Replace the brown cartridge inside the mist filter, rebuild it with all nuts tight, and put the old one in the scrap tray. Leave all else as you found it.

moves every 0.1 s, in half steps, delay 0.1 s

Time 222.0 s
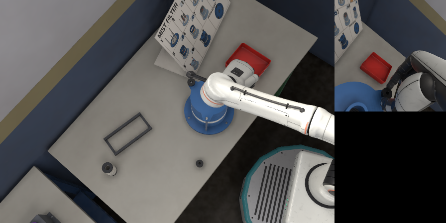C571 R529811377502600499561500579011t522544676i522589678m510562592r486558581l469559574e601728298

Rm499501498r500502499l500501499
hold
hold
Rr499502499
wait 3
R502498499500496500500
R502498499500482500500
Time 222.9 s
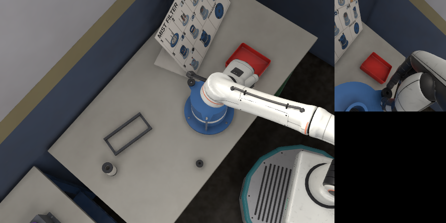C571 R529811377502600499561500579011t522544676i522589678m509564589r485561580l469560572e602728298

R502498501499470502500
R502498499499464502500
R502496499500462500500
R502496499502462501500
R502498499501464502500
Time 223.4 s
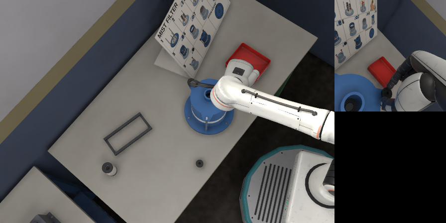C571 R529811376503600499534500594011t522544676i522589678m509564589r485561580l469560572e611726293

R502496499499462502500
R502496501499462502500
R502496501499462502500
R502496499501462502500
R502496499501462502500
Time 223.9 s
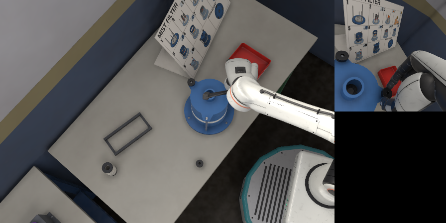C571 R529811376503600499498501600011t522544676i522589678m509564589r485561580l469560572e620726288

R502496501499464502500
R502496501499466502500
R502496499501470502500
R502496499501472502500
R502496501499472502500
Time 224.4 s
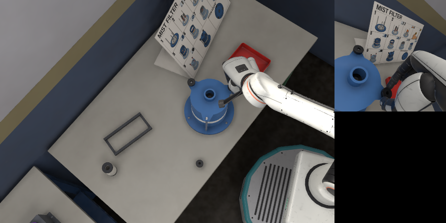C571 R529811376503600501466500594011t522544676i522589678m509564589r485561580l469560572e625726284

R502496501499472502500
R502496499500474500500
R502496499500474500500
R502496501499472502500t499509498
R502496501499472502500
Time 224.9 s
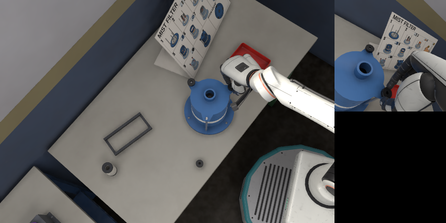C571 R530811376503600501443500582011t522544676i522589678m509564589r485561580l469560572e626726282

R502496501499472502500
R502498501499472502500
R502498501498472501500
R500496500498472501500
R500498500499474502500
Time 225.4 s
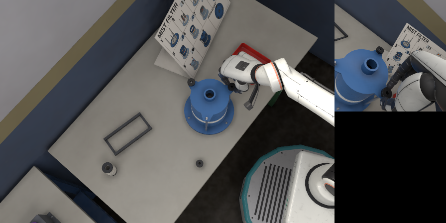C571 R530811376502600502423501563011t522544676i522589678m509564589r485561580l469560572e624726282

R502498501499474502500
R502498501498472499500
R502498501498470499500
R500498500499466502500
R501498498498460501500
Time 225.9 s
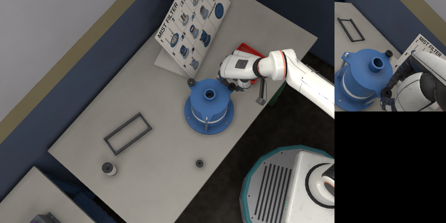C571 R530811376502600502408500540011t522544676i522589678m509564589r485561580l469560572e621726285

R502498501498456499500
R500498500498456499500
R500498500498456501500
R500498500498458501500
R500498500498460499500
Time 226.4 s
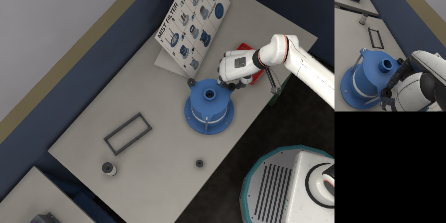C571 R530811376500600503400500500011t522544676i522589678m509564589r485561580l469560572e615726295

R500500500496462499500
R500500500496462499500
R500500500498460499500
R501498498498460499500
R502498499496462499500
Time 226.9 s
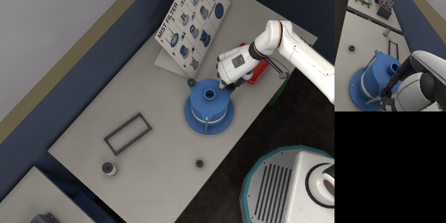C571 R530811376499600503407501463011t522544676i522589678m509564589r485561580l469560572e609728305

R500500500496462499500
R500500500496460499500
R501498498498460499500
R501500498498462499500t499509498i502490498
R500500500499462498500
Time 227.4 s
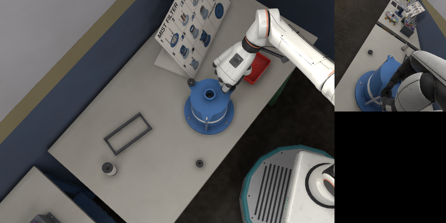C571 R530811376498600502427500432011t522544676i522589678m509564589r485561580l469560572e603731315

R500498500497472497500
hold
hold
R502498499500500500500
hold
